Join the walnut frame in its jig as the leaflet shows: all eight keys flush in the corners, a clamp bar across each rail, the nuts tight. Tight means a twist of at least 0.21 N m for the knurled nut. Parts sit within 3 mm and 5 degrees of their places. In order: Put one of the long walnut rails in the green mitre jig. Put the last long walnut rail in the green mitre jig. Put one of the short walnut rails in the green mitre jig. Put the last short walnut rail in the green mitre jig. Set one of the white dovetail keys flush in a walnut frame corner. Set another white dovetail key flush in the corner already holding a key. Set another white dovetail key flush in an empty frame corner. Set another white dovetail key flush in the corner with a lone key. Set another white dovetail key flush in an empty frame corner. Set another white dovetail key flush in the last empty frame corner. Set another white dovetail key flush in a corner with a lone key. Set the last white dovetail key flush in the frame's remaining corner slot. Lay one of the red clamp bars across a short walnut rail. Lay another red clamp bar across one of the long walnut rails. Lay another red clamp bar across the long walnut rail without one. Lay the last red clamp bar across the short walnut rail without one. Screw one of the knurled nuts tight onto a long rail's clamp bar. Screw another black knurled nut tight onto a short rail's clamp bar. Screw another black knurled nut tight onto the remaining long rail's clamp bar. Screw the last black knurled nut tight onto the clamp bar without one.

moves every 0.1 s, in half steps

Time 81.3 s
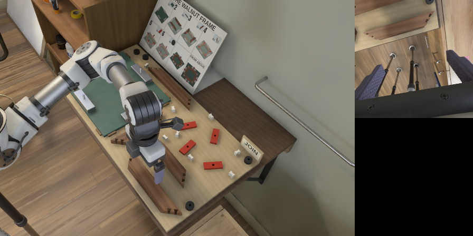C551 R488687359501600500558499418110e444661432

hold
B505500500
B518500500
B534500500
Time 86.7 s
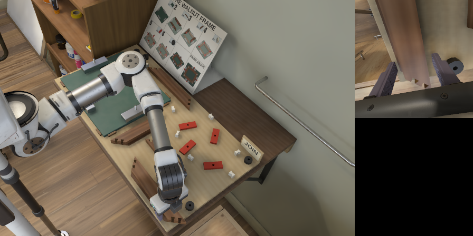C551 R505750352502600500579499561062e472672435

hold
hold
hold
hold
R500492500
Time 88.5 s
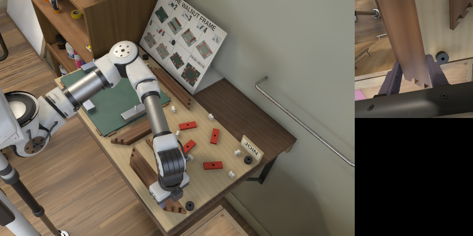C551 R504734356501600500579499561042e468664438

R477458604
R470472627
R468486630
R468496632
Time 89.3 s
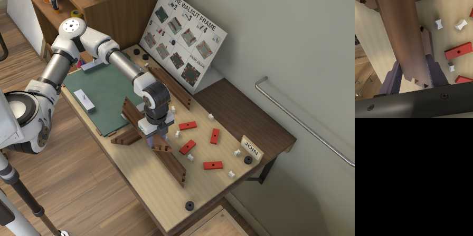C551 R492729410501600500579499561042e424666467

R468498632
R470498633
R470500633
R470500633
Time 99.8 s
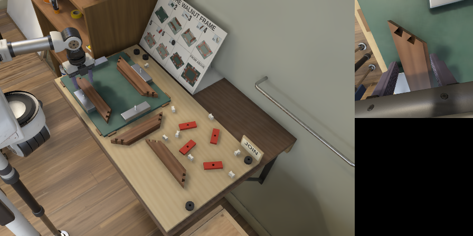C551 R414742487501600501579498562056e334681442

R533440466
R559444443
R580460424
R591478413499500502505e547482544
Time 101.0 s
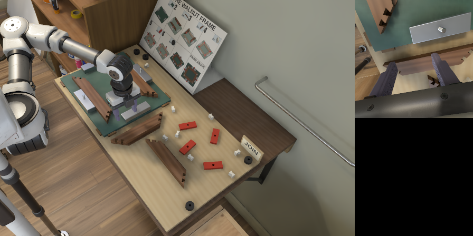C551 R466731435501600501579498561061e377667467

R595500410
R595500410500502500500
R595500410
R595502408
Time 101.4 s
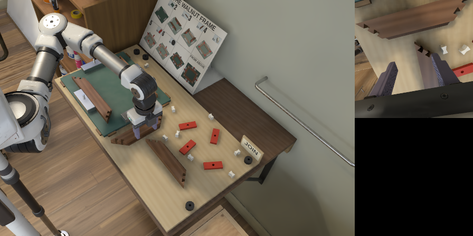C551 R485731415501600501580499560061e408664469

R595502408
R595506410
R594514412e627514460
R583526419
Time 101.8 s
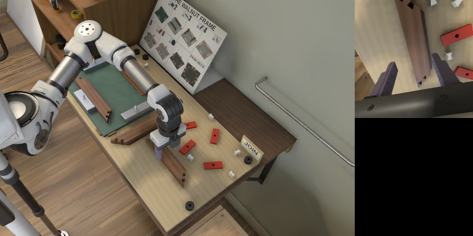C551 R505733396501600501580499560061e438664461

R568538435
R544542457
R522536482
R507522496
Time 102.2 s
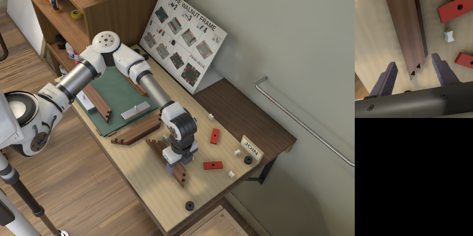C551 R513741388501600501580499560061e452669454

hold
hold
hold
R499512502498502499500
R498524501
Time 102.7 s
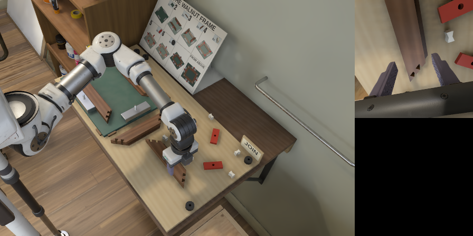C551 R513742388501600500580499560061e452670455

R498526501
R500520500
R500514500
R500510500
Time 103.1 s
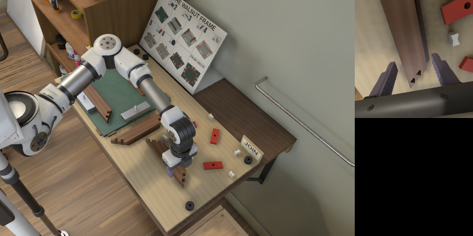C551 R513747388501600500580499560061e452672455

R500506500
hold
hold
R500500500500500500470
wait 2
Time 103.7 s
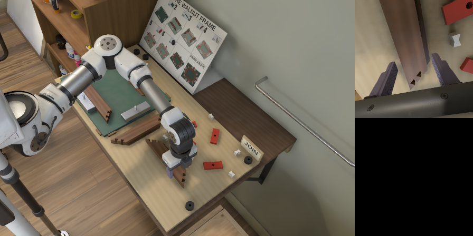C551 R513748388501600500580499560061e452672455

hold
hold
hold
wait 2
R500498500
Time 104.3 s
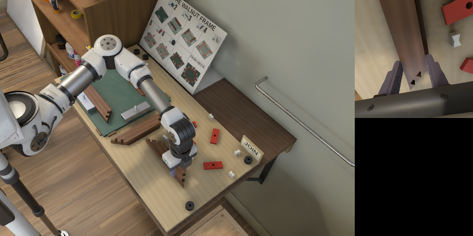C551 R513748388501600500580499560042e452672455

R500486500
R500470500
R500458500
R500454500
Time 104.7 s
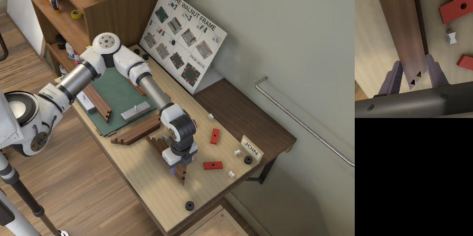C551 R513742388502600500580499560041e451670455

R500464500
R500478500
R500490500
hold
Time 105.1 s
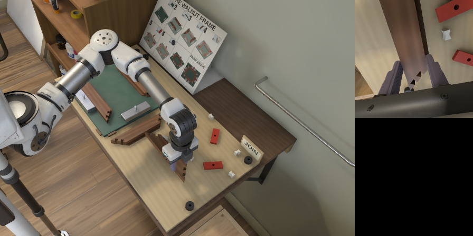C551 R513737388501600500580499560041e451667455

hold
hold
R496482507500496500500
R489462522500488500500
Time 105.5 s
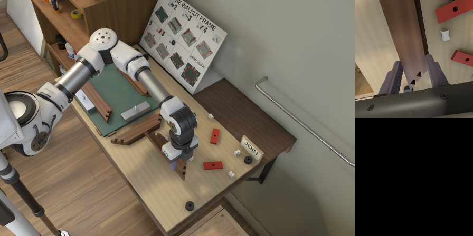C551 R512735389502600500579499561041e450667455

R475454553502470501500
R462460584501452502500
R453470607499442502500
R448482614500438500500
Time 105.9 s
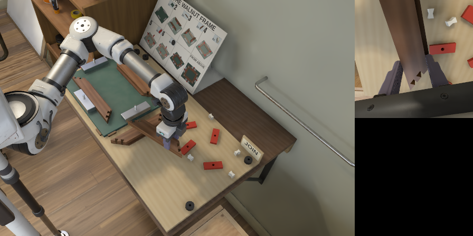C551 R504727407501600500553500585041e435661462

R446492615500436500500
R446498615500436500500
R448500616499436502500
R448500616501436502500
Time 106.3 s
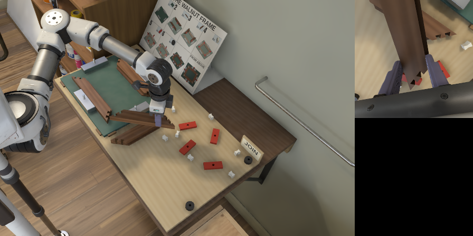C551 R494727432502600500509500600041e412659467

R448500616501436502500
R446500615502436501500e416500500
R448502616500434500500
R449506612500436500500
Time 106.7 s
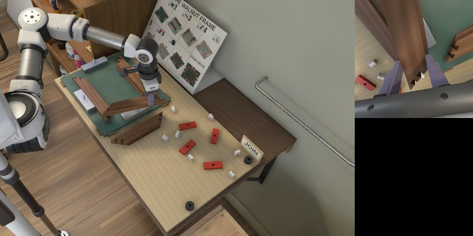C551 R483727456502600500462501593041e394659467

R456512597500446500500
R463520579502458501500
R477532547501474502500
R492540520499488502500
